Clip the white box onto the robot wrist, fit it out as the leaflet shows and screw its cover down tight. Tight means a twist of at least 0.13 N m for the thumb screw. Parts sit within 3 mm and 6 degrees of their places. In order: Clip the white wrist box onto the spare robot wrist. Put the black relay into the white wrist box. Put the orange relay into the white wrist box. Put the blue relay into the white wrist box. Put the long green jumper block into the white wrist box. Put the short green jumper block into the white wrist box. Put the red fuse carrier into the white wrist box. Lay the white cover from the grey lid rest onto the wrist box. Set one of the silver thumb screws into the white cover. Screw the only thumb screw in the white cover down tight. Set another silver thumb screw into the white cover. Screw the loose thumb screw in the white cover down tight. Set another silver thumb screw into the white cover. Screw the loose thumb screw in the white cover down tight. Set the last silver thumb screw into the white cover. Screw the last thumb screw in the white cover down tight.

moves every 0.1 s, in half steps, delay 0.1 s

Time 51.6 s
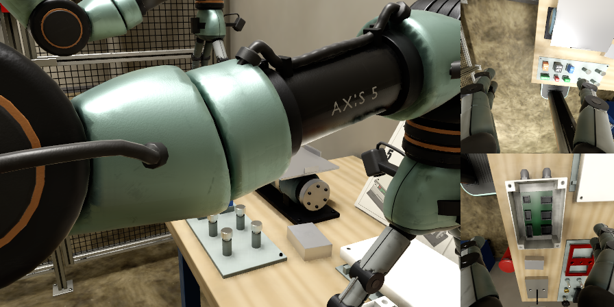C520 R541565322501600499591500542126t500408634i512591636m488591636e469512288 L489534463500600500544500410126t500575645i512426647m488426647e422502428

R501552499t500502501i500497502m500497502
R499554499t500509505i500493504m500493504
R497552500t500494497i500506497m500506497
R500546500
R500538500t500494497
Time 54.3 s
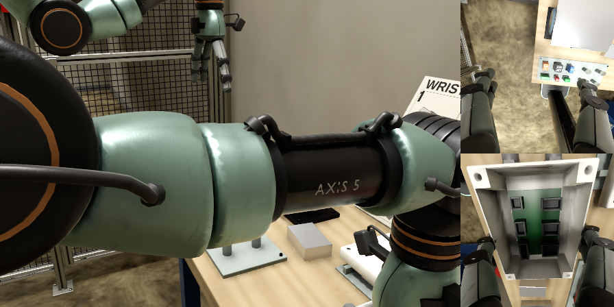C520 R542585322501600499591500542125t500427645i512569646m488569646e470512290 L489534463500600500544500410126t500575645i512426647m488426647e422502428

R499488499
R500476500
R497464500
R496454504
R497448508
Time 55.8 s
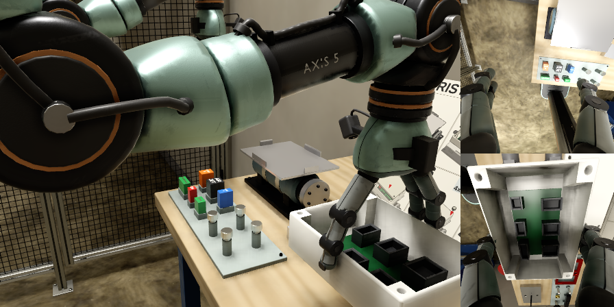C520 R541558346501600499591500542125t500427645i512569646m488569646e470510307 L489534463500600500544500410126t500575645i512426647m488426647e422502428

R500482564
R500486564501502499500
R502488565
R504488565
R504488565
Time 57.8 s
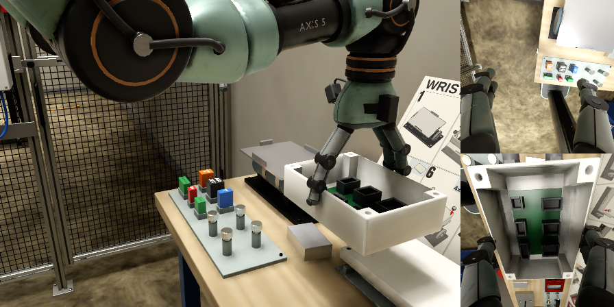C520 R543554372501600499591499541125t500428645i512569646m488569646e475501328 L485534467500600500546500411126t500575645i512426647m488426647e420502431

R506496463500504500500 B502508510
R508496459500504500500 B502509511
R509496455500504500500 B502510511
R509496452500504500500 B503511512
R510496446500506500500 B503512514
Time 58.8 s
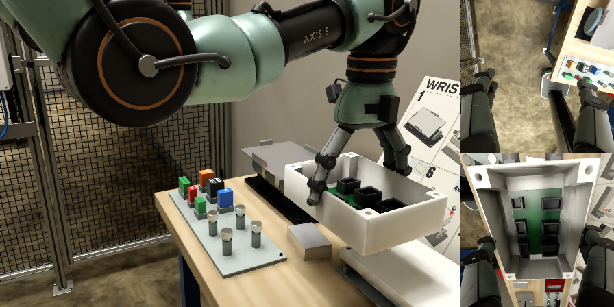C520 R543554372501600500591499541125t500428645i512570646m488569646e476507328 L468534488500600499555500416126t500575645i512426647m488426647e406502444

R513496432500508500500 B503515517
R514496431500508500500 B503516518
R514496428500508500500 B503516519
R513496430500508500500 B504516519
R513496430500506500500 B504516519
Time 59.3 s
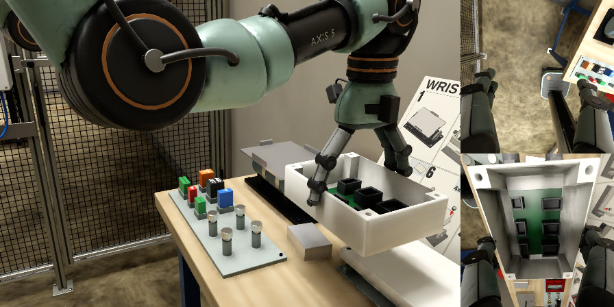C520 R543554372501600500592499540125t500428645i512570646m488569646e478508325 L456534499500600499560499420126t500575645i512426647m488426647e398502451

R516496427500506500500 B504517519
R514496428500508500500 B503517518
R513496427500508500500 B503517519
R511494431500508500500 B503516519
R514496431499508499500 B504516518
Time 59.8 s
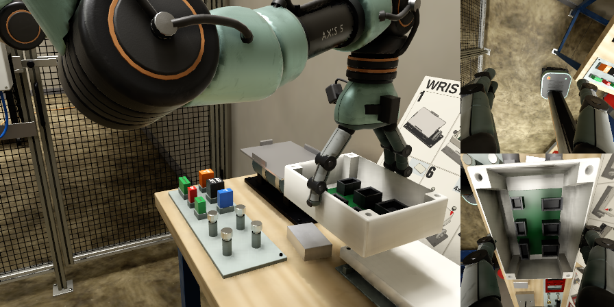C520 R543554372501600500591500541125t500428645i512570646m488569646e481505321 L441534512500600500566500425126t500575645i512426647m488426647e387502460

R516498430500506500500 B504516518
R514496434500506500500 B503515518
R513496432500508500500 B503515518
R510494435500508500500 B503515516
R511494437500506500500 B503514516
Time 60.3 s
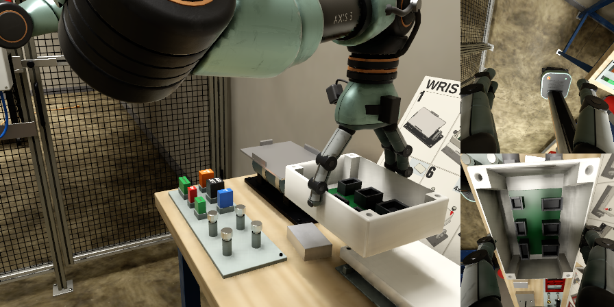C520 R543555371501600499592500540125t500428645i512570646m488569646e484496317 L425533523500600500571500430126t500575645i512426647m488426647e374502468

R510496441500506500500 B503513516
R511496442500506500500 B503513515
R510496446500506500500t500542506m500468504 B503513514
R508496451500506500500 B503512513
R508494453 B502511513
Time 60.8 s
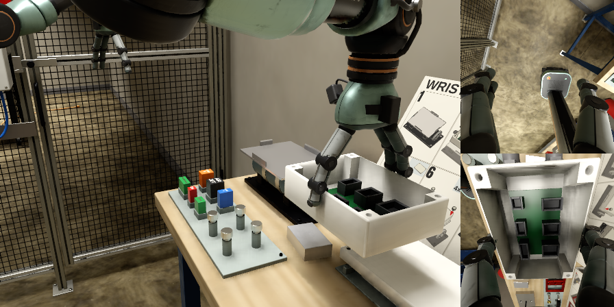C520 R543555372501600499592500540125t500428646i512570646m488570646e486487316 L414534531500600500575500434126t500575645i512426647m488426647e366502473

R507494458500504500500 B502509511
R505496459500504500500 B502509510
R506496463500504500500 B502508509
R505494470500504500500 B501507508
R503494475 B501506507
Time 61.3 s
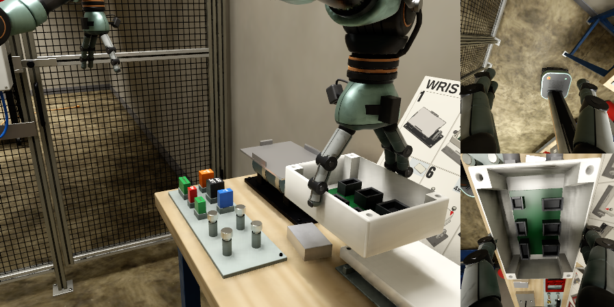C520 R543554372500600499591500540125t500428646i512570646m488570646e488476317 L404533536500600500578500437126t500575645i512426647m488426647e358502477

R500496477501502499500 B501505506
R500496480 B501504505
R500494486500502500500 B501503503
B501502502
hold
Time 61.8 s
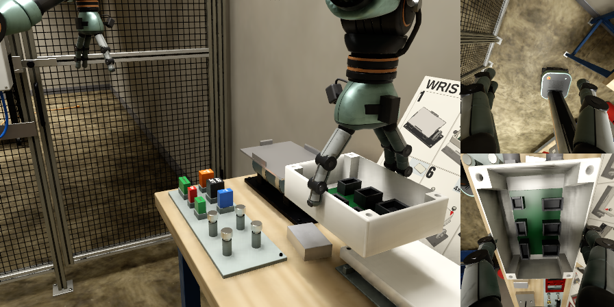C520 R543554372501600500591500540125t500428646i512570646m488570646e489472318 L400533538500600500579500438126t500575645i512426647m488426647e355502478

R499496499
hold
R496494499
hold
hold
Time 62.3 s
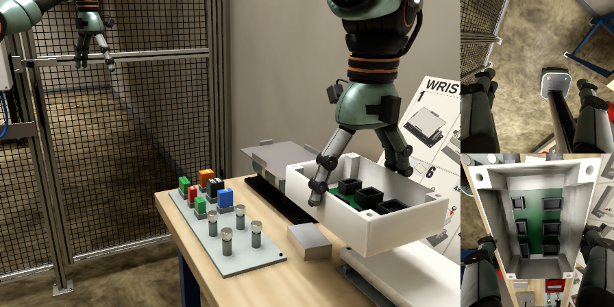C520 R543555372501600500591500540125t500428646i512570646m488570646e489472318 L400533538500600500579500438126t500575645i512426647m488426647e355502478

hold
B503502500
B514507500
B527514500
B537519500
B540520500
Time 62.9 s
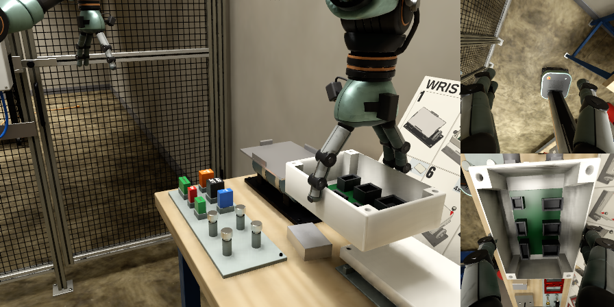C520 R544554379501600500591499540125t500428646i512570646m488570646e491472329 L401532545500600500579500438126t500575645i512426647m488426647e357502490

B534517500
B521511500
hold
hold
hold
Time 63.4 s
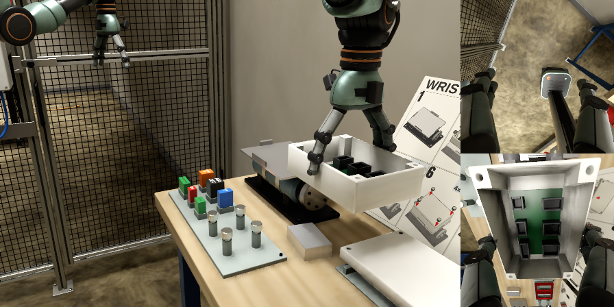C520 R547555396501600499591500540125t500428646i512570646m488570646e494470339 L404534563500600499579499438126t500575645i512426647m488426647e358503500

hold
hold
Ri500466504m500467504
hold
hold
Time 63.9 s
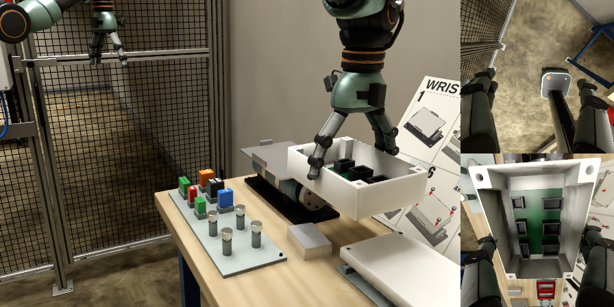C520 R547555395500600499591500541125t500428646i512570646m488570646e493472340 L404534561500600499579500438126t500575645i512426647m488426647e359502500

hold
hold
R494494503
R493494515
R491494528
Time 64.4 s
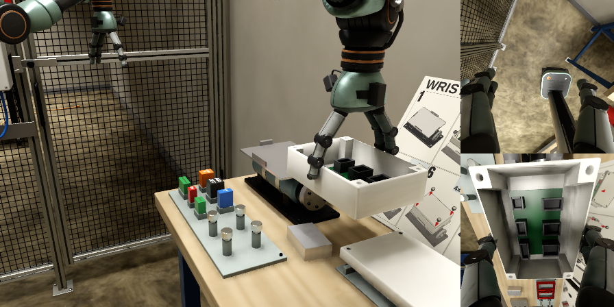C520 R547554394501600500591500540125t500428646i512570646m488570646e493473340 L404533560500600500579500438126t500575645i512426647m488426647e359502500

R488496534
R482496542
R476494550
R473494556 L496498499
R472494563
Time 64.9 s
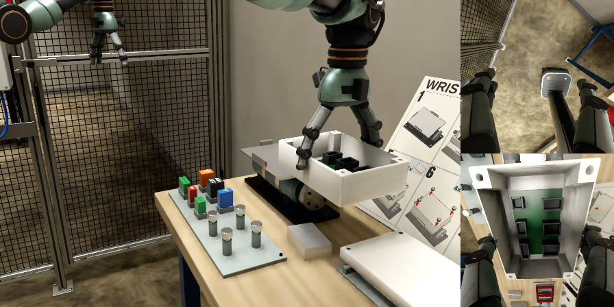C520 R543554406501600500591500540125t500428646i512570646m488570646e490484348 L404533560500600500579500438126t500575645i512426647m488426647e359502500

R470494570
R473496570
R473496567
R473494567
R475494566
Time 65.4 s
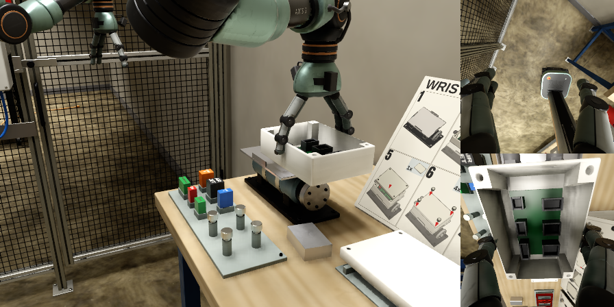C520 R537554423500600500591500540125t500428646i512570646m488570646e485496361 L404534561500600500579500438126t500575645i512426647m488426647e359502500

R475496566
R475500560
R476502553
R481504543500500500500
R485504531
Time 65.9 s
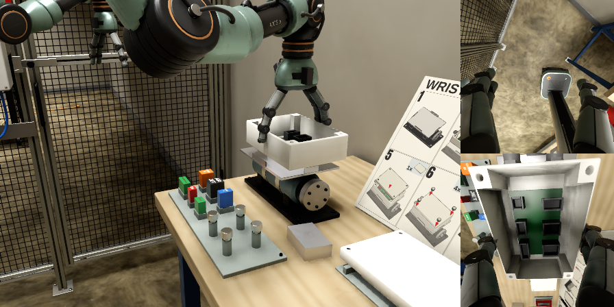C520 R530555442501600499591500540125t500428646i512570646m488570646e478505381 L404534561500600500579500438126t500575645i512426647m488426647e359502500

R491504517
R494502511
hold
R497498500
R499496499
